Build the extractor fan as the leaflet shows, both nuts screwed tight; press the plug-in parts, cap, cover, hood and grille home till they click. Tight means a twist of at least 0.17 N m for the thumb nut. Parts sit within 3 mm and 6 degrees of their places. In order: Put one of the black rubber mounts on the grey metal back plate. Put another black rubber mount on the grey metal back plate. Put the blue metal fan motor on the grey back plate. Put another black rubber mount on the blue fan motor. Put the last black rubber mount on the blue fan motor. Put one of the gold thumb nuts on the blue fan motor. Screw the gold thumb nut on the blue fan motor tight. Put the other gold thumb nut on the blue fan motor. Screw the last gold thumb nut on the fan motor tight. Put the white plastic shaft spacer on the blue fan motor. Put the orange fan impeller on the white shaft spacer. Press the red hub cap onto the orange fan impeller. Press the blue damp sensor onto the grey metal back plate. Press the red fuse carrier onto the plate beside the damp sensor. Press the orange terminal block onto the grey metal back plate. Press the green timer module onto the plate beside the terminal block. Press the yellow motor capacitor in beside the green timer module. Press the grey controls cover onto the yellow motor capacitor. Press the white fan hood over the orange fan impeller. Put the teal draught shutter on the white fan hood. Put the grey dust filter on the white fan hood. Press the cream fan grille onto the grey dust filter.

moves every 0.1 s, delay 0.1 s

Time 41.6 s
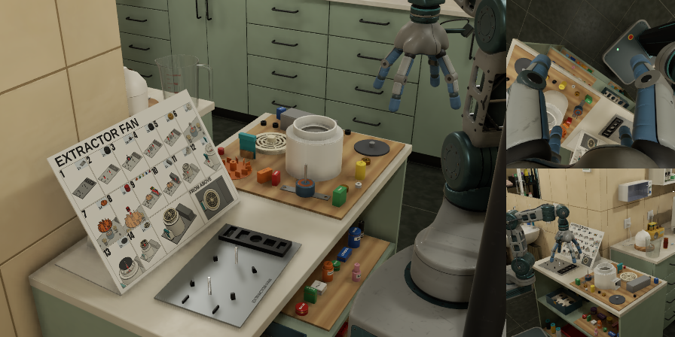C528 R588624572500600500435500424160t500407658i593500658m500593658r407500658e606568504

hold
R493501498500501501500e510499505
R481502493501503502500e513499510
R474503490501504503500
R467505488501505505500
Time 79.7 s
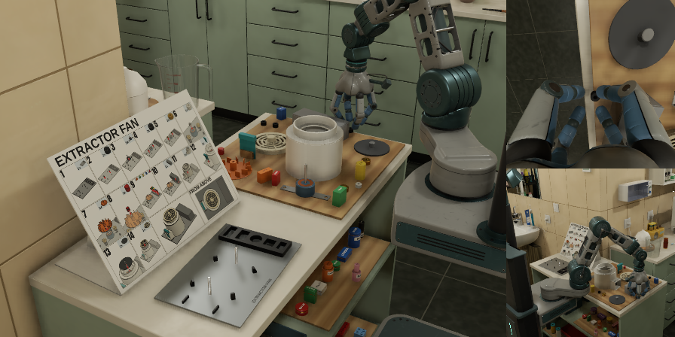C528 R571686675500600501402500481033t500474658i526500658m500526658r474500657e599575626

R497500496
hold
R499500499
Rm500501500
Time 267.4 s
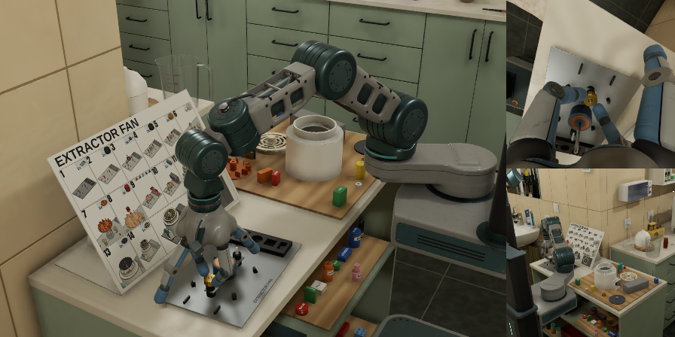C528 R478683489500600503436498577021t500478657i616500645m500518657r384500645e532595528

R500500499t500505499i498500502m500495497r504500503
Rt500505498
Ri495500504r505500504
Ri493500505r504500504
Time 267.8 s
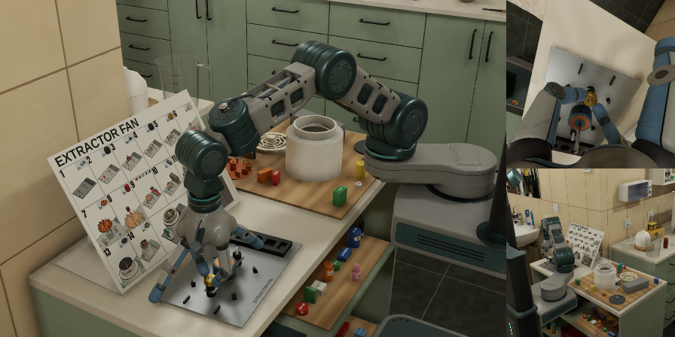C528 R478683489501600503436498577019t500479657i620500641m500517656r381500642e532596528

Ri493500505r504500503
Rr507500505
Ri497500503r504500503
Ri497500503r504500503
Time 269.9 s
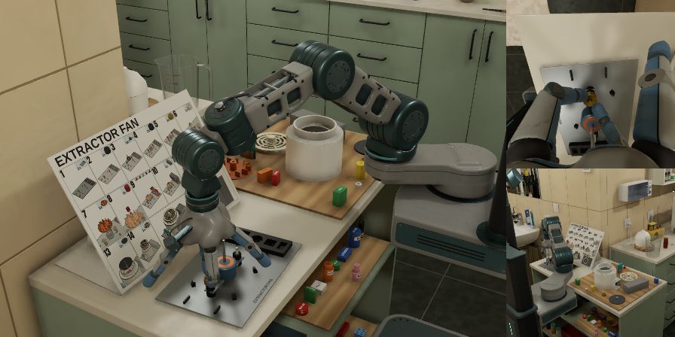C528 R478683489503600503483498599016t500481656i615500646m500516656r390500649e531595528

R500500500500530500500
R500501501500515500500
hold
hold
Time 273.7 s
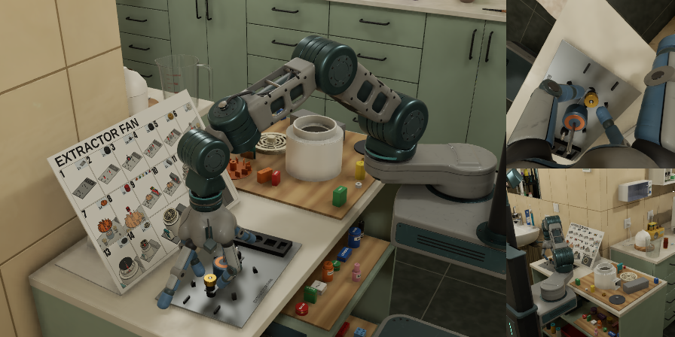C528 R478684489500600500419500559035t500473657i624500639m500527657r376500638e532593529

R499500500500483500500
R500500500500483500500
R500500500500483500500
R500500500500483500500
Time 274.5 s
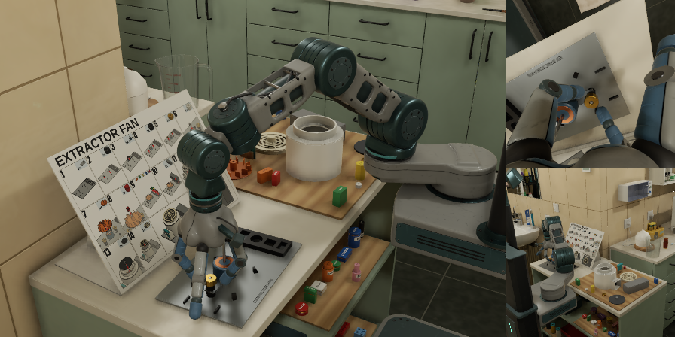C528 R478684489500600500401500512035t500473657i624500639m500527657r376500638e532594530

R500500500500483500500
R500501500500483500500
R500501500500484500500
R500500500500484500500e500504503
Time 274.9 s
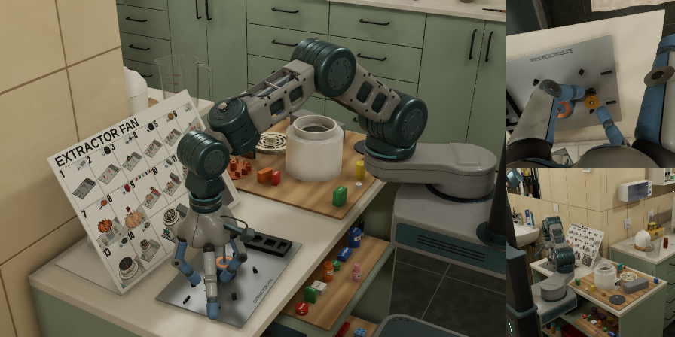C528 R478684489500600500401500486035t500473657i624500639m500527657r376500638e532595530

R501500500500483500500
R500501501500484500500
R500501500500484500500
R500501500500484500500
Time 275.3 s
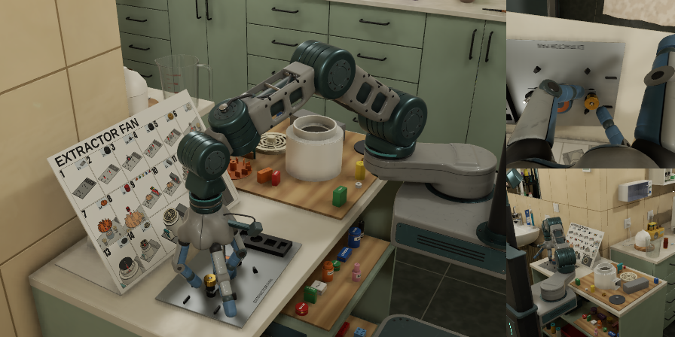C528 R478685489500600500407500462035t500473657i624500639m500527657r376500638e532596531

R500500501500483500500
R500501500500483500500
R500501500500484500500
R500501501500485500500t500499501
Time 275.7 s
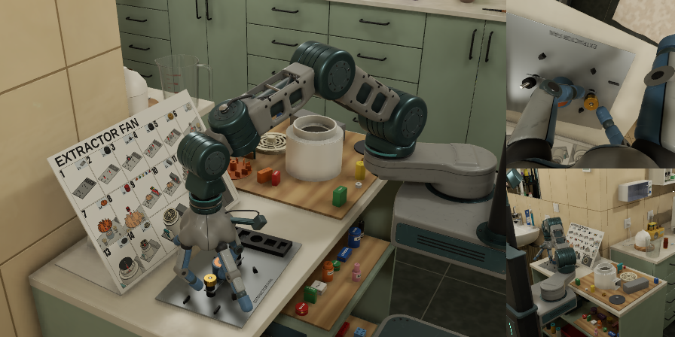C528 R478685489500600500420500440035t500474657i624500639m500527657r376500638e532596531

R500501501500490500500
hold
Rt500497501
hold
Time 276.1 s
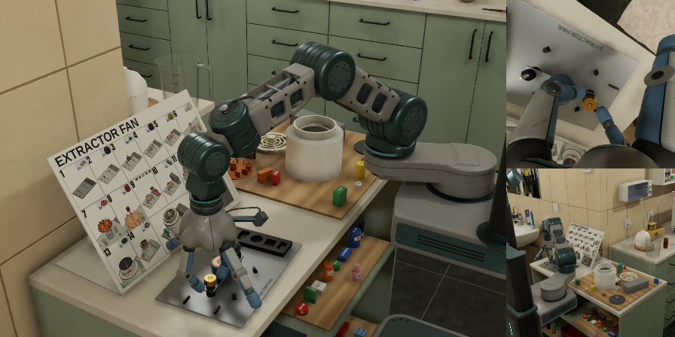C528 R478685488500600500428500431034t500475657i624500639m500527657r376500638e532597531

Rt500496502
hold
Rt500502501m500496500
Rt500504500
Rt500505500
Rt500505500m500496500
Rt500504500m500496500
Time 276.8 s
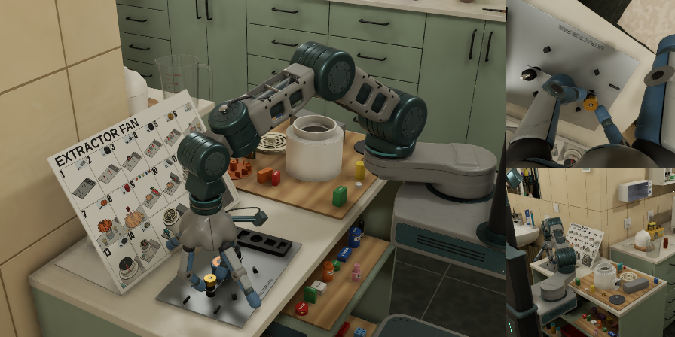C528 R478685489500600500428500431026t500479657i624500639m500524657r376500638e532597531

Rt500502500m500496500
Rt500502498m500496498
Rt500508496i497500502m500489495r503500503
Rt500507497i493500506r507500506
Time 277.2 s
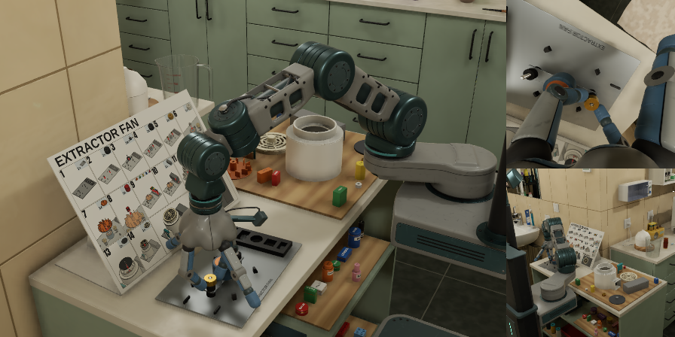C528 R478685489500600500427500431021t500482657i624500639m500521657r376500638e532597531

Rt500505499m500493497r507500506
Rt500504499i493500505r507500506
Ri493500505r507500505
Ri493500505r507500505
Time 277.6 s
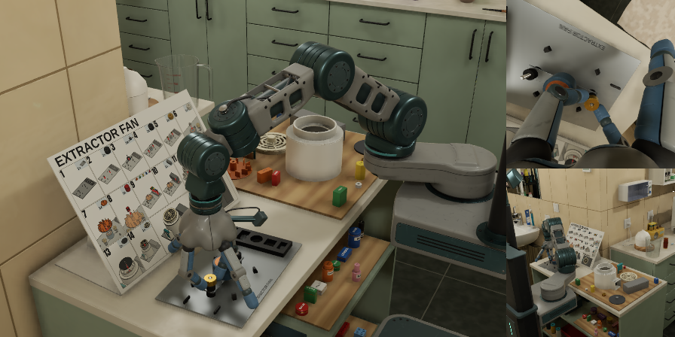C528 R478685489500600500427500431019t500483657i617500644m500520657r383500644e532597531

Ri493500505r506500504
Ri493500505r507500504
Ri493500504r506500504
Ri495500503r506500504
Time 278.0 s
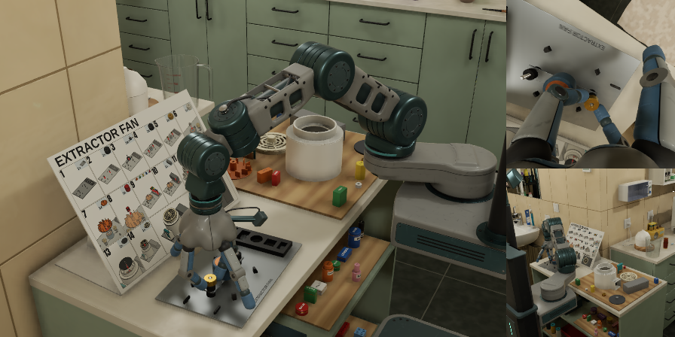C528 R478685489500600500427500431019t500483657i608500650m500520657r391500650e532597531

Rr505500503
Ri496500502r502500501
hold
Rr501500500
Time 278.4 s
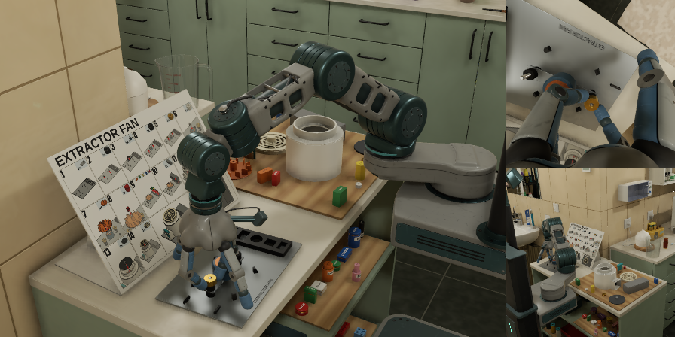C528 R478685489500600500427500431019t500483657i602500654m500520657r397500653e532597531

hold
Rr502500501
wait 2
R500500500500506500500
R500500500500516500500
R500501500500523500500t500505498i499500500m500492497r501500501
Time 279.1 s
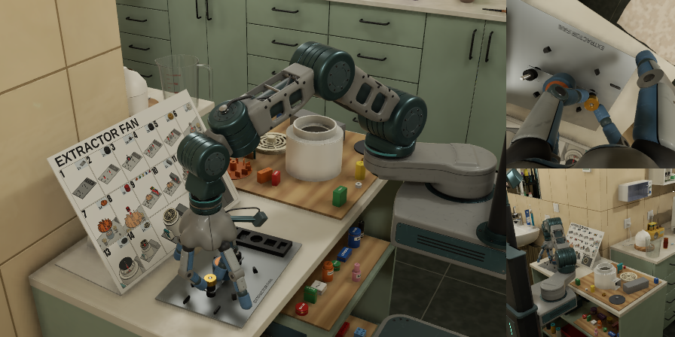C528 R478685489500600500425500434019t500483657i601500654m500520657r399500654e532597531

R500502500500526500500t500506497i498500501m500490496r502500501
R500502500500526500500t500508496i498500501m500489495
R500501500500526500500t500509496i498500501m500487494r501500500
R500501500500526500500t500509495m500485493r501500500
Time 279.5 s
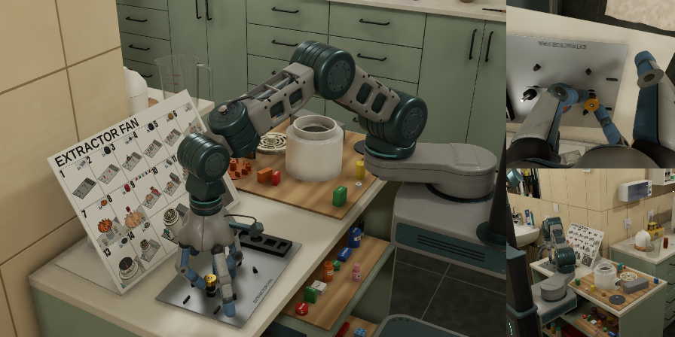C528 R478685489500600500406500465018t500483657i599500655m500520657r400500655e532596530

R500501501500526500500t500510495m500484492r502500501
R499501501500526500500
R499501501500525500500
R499501501500525500500
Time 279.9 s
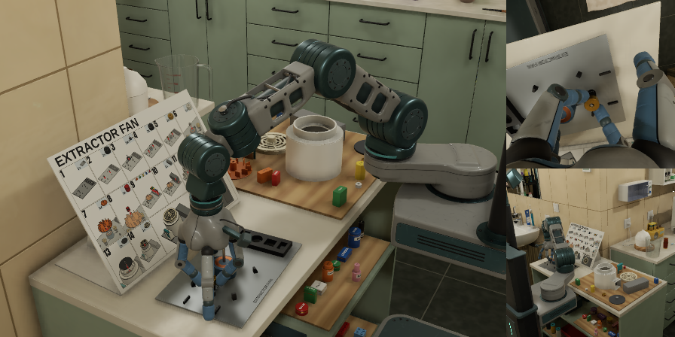C528 R478686489500600500400500503017t500484656i598500655m500520657r402500656e532595530

R499501501500526500500
R499501501500526500500
R499501501500526500500
R500501501500526500500
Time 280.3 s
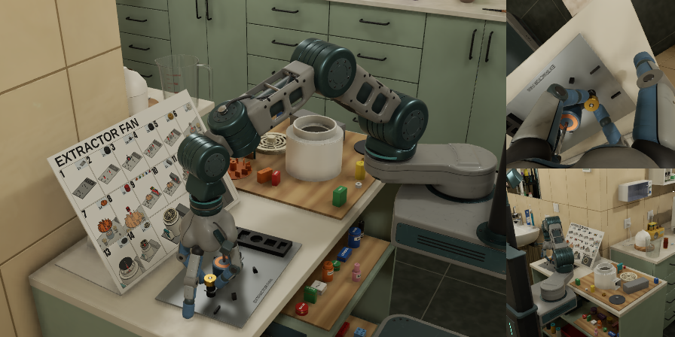C528 R478686489500600500408500540017t500483656i598500655m500519656r403500656e532595529

R499501501500526500500
R499501501500526500500
R499501502500526500500
R500501502500525500500
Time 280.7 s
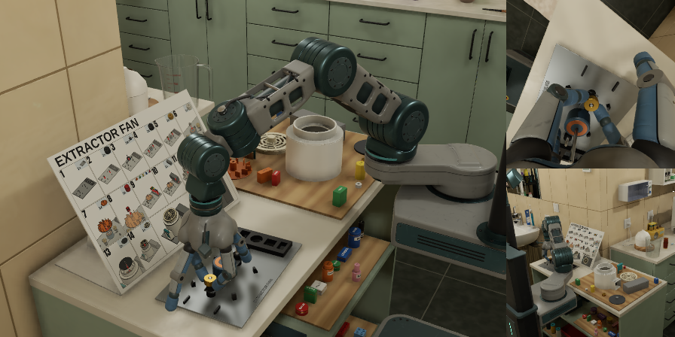C528 R478686488500600500431500572017t500483656i598500655m500519656r403500656e532594528

R500501502500525500500
R500501502500526500500
R500501502500526500500
R500501502500520500500
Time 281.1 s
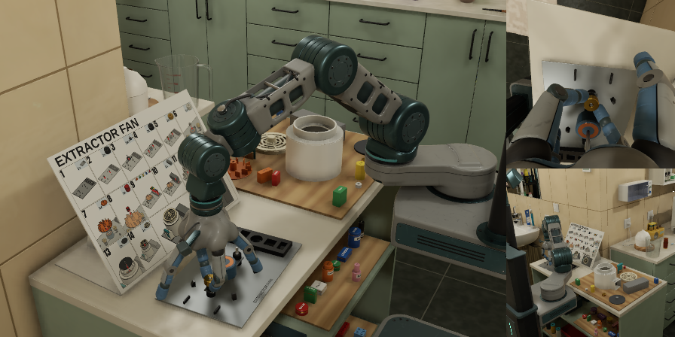C528 R478686488500600499463501593017t500483657i598500655m500519656r403500656e532593528

R500501502501510500500
hold
hold
R500500500500500500500t500508496m500489495
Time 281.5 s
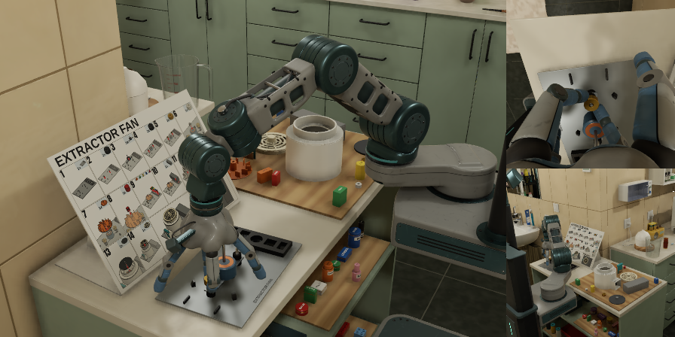C528 R478686488500600500481500598017t500483657i598500655m500519656r403500656e532592527

Rt500503499m500496499
Rt500499500m500501500
Rt500497500m500503500
Rt500496500m500504500
hold
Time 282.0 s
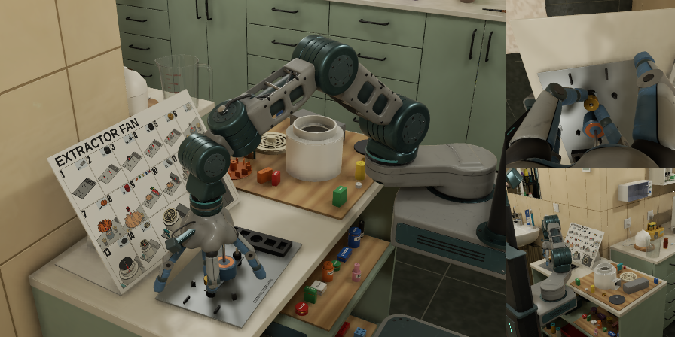C528 R478686488500600500481500598022t500480657i598500655m500521657r403500656e532592527

Rm500501500
Rt500497500i512500494m500501500r488500493
R500499500500497500500t500497500i517500490m500501500r482500489
R500500501500483500500i520500487r482500488
R500500502500468500500i515500489m500501500r486500491
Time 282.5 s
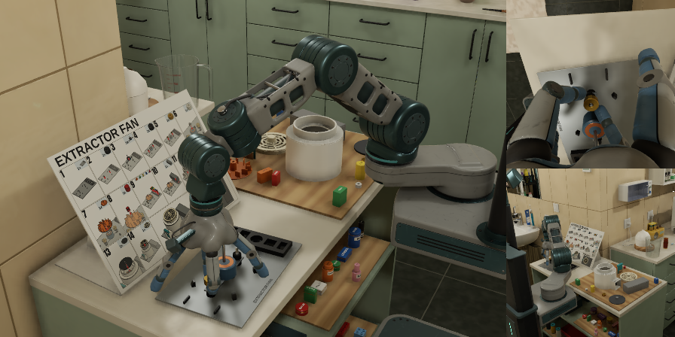C528 R478686489500600500479500598029t500476657i607500651m500524657r394500651e532593527

R499500502500460500500t500499500i510500492r491500493
R499500501500459500500r493500494
R500500500500460500500i503500497r495500496
R500499500500460500500
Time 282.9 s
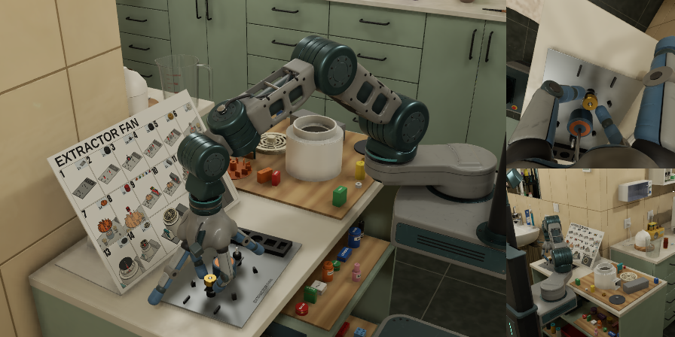C528 R478686489500600500432500573031t500475657i622500640m500525657r379500641e532593528

R500499500500460500500
R500499500500460500500
R500499500500460500500
R500499501500460500500
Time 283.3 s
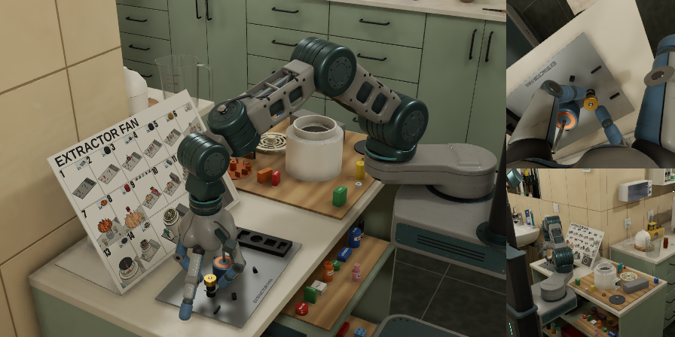C528 R478685489500600500402500522031t500475657i624500639m500525657r376500639e532594529

R500500500500460500500
R500500500500462500500
R500500500500476500500
hold
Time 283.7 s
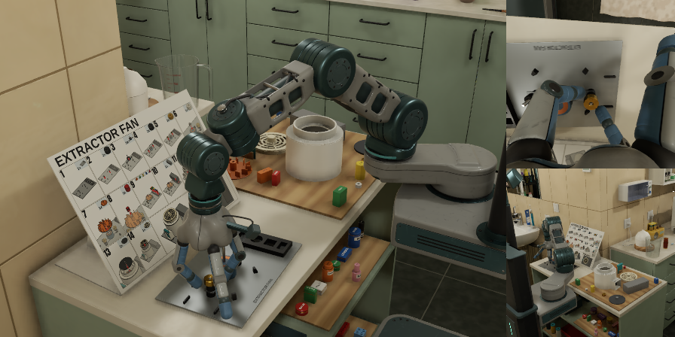C528 R478685489500600500407500463031t500475657i624500638m500525657r376500639e532595530

hold
hold
Rt500504500m500496500
hold
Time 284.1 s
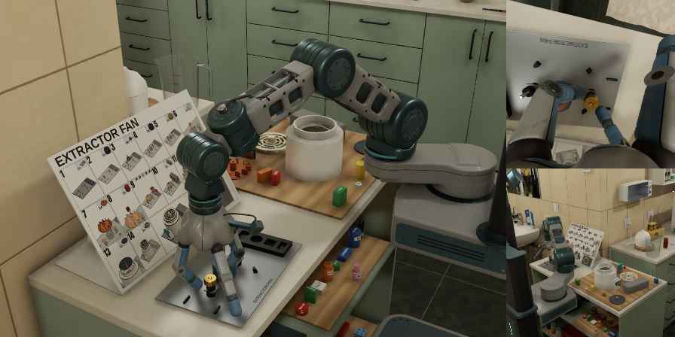C528 R478685489500600500410500457031t500475657i624500638m500525657r376500639e532595530

Rt500504500
Rt500504500m500496500
Rt500504500m500496500
Rt500499500m500499500
Rt500504498i499500501m500493497r501500501
Rt500508496i496500504m500487493r504500504
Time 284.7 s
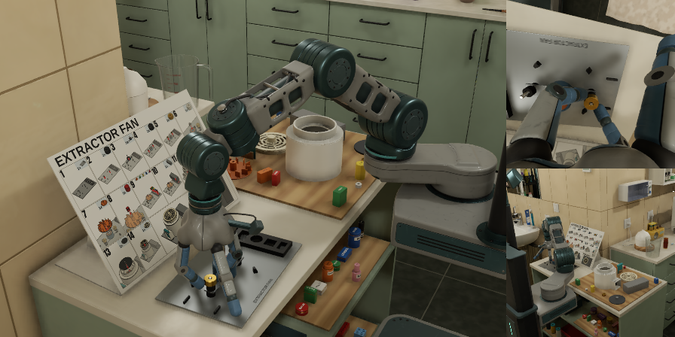C528 R478685489500600500410500457022t500479657i624500639m500521658r376500639e532595530

Rt500511494i493500506m500483490r507500506
Ri493500506r507500506
Rt500511495i493500506m500483492r507500506
Ri493500505r507500505
